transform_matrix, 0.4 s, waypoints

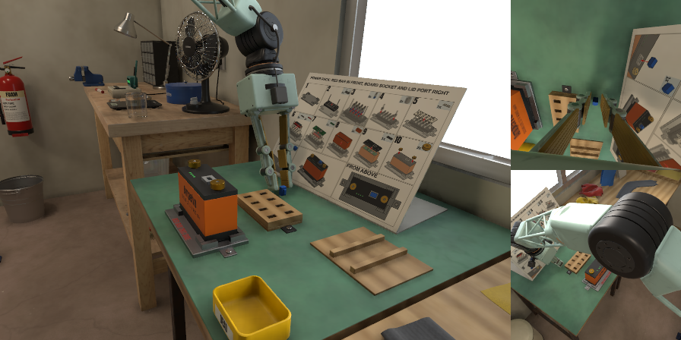R 1032 -110 35, 0 -34 -94, 100 0 0, 26. Camera 620 -736 325, 46 82 -34, 88 -48 2
matrix: 0.000 1.000 0.002 1.032 0.941 0.000 -0.338 -0.110 -0.338 0.002 -0.941 0.035; gripper: 0.026

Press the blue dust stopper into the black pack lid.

matrix: 0.000 1.000 0.001 1.032 0.941 0.000 -0.339 -0.108 -0.339 0.001 -0.941 0.030
